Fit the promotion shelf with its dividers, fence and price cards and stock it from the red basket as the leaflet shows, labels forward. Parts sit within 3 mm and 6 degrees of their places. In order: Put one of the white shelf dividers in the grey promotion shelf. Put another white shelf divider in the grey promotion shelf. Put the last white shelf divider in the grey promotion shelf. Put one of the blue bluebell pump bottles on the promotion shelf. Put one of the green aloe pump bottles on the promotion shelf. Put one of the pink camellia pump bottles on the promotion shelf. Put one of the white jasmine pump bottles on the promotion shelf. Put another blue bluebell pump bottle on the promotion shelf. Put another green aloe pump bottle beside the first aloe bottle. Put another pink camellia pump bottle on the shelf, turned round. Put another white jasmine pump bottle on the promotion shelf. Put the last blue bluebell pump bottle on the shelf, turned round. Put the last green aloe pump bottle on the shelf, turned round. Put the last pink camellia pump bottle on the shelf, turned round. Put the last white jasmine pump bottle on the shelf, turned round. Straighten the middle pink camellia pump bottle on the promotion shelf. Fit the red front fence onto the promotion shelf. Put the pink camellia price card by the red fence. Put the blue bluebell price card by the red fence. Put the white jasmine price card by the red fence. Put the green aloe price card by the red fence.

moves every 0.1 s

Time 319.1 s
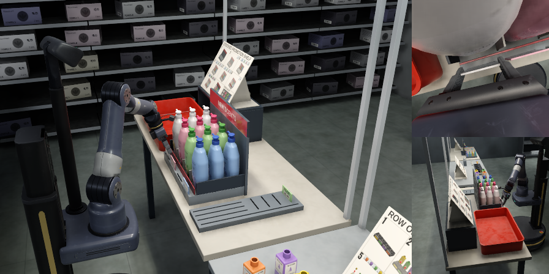C525 R448734712536593504531492405079e408638639

hold
hold
hold
R499499499501500498500
R498500499502500493500
R497500498503500490500
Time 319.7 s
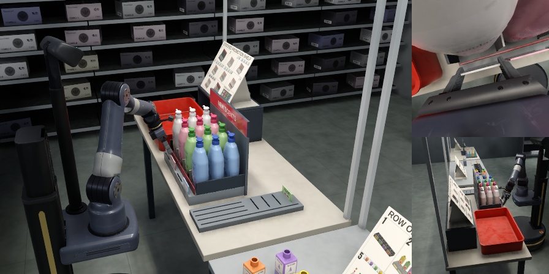C525 R448734712540591505531492405079e407637639

R497501498503499491500
R499503499
R499504499501500499500
R498504500
R498504500
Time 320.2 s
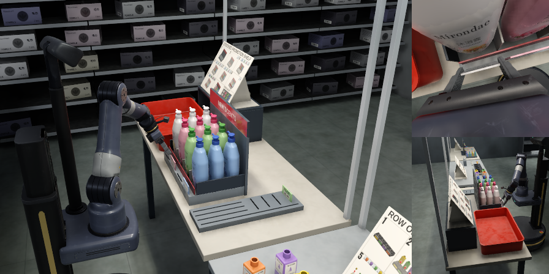C525 R447735711548588509531493405079e405637638

R499503501499500501500
R500502501500500503500
R501502500502500505500
R502503499503500506500
R502503498503500506500
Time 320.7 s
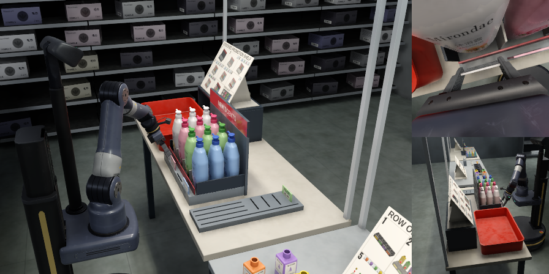C525 R447737712543590509531495405079e407637638

R502503498502500505500
R502503498501500505500
R502504499499500504500
R501504499499500503500
R501503499
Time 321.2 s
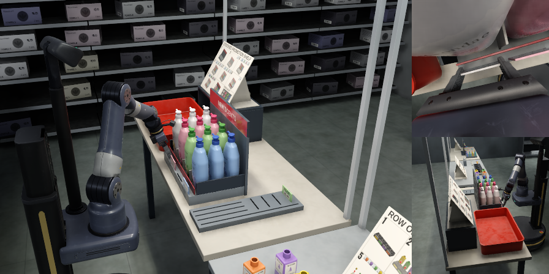C525 R448739712534593511531499405079e409637639

hold
hold
R500500499500500500500
hold
hold
hold
R500499499
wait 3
R500499499500500500514
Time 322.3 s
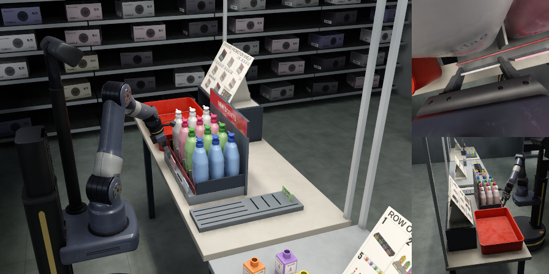C525 R448739712534594511531500405079e409637638

hold
hold
hold
hold
hold
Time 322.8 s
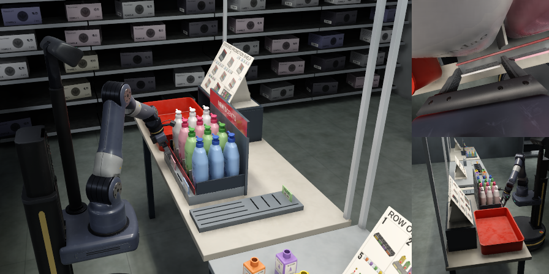C525 R448739712534594511531500405093e409637638

R498494499
R495487497
R492481492
R492479484
R498486470
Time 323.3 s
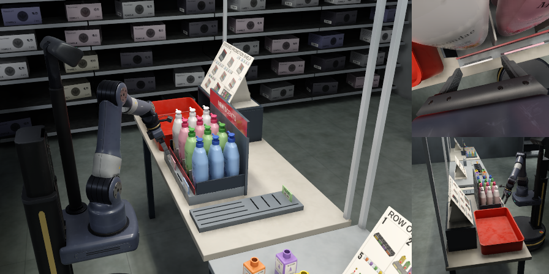C525 R445731707534594511532500405093e406634632

R504496457
R510500449
R514501446
R516501446499501499500
R516501445
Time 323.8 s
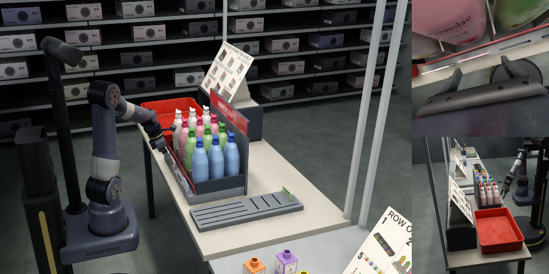C525 R452732679534593510531499405093e403629613

R516500447
R517500447500500500500
R517500446
R517501446
R517501446
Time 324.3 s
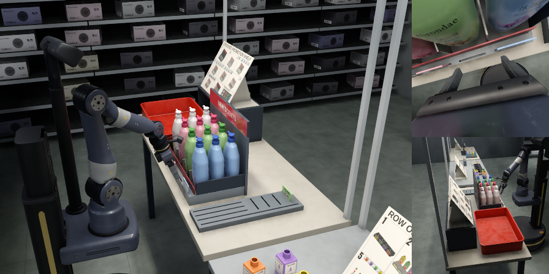C525 R462733650534594511532500405093e395627597

R517500445
R517500446
R517501446
R518501446
R519501447499501499500
